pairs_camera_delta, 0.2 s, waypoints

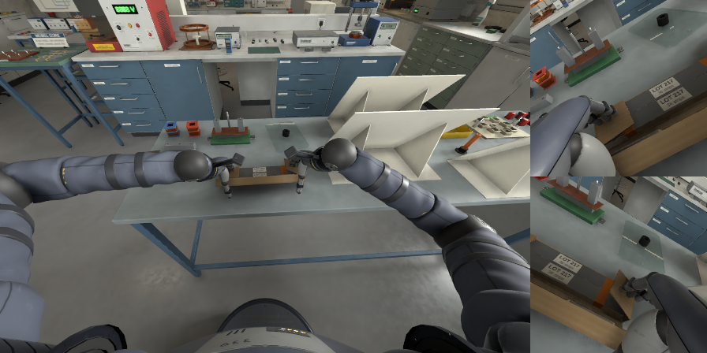R 103 0 606, -20 66 73, -7 -75 66, 96, tips 15 -12 123, 21 106 124, 4 107 125, -13 107 122, -28 104 102. L -121 17 616, 19 63 75, 8 75 -65, 96, tips 15 10 123, 21 -106 124, 4 -106 125, -12 -107 122, -28 -104 102. Base. Head 0 49. Camera 516, 0 -66 -75

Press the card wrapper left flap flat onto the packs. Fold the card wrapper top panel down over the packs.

R: position x=-6 y=+4 z=+8 grip=-1 thumb thumb_x=+0 thumb_y=+0 thumb_z=+0 index index_x=+0 index_y=+0 index_z=+0 middle middle_x=+0 middle_y=+0 middle_z=+0 ring ring_x=+0 ring_y=+0 ring_z=+0 little little_x=+0 little_y=+0 little_z=+1 | L: position x=+0 y=+0 z=+1 rotation rx=-0.1 ry=+0.1 rz=+0.0 thumb thumb_x=+0 thumb_y=-3 thumb_z=+0 index index_x=+0 index_y=+0 index_z=+0 middle middle_x=+0 middle_y=+1 middle_z=+0 ring ring_x=+0 ring_y=+0 ring_z=+0 little little_x=+0 little_y=+0 little_z=+0
